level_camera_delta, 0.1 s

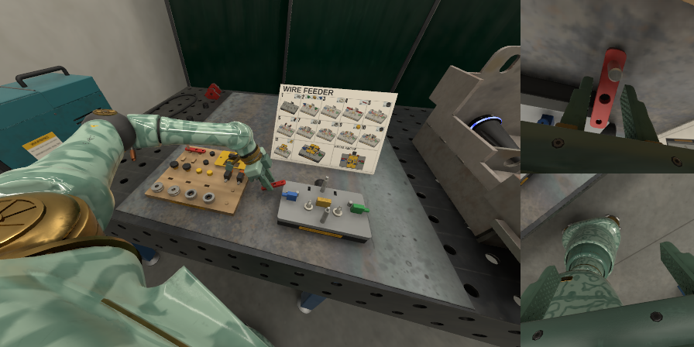R 306 161 15, 0 100 0, 82 0 -57, 110. L 35 452 417, 48 88 -8, 18 -1 98, 32. Base. Head 35 44. Camera 493, 0 70 72, 100 0 0

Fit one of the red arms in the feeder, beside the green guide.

L501502499500500500500 B500500500
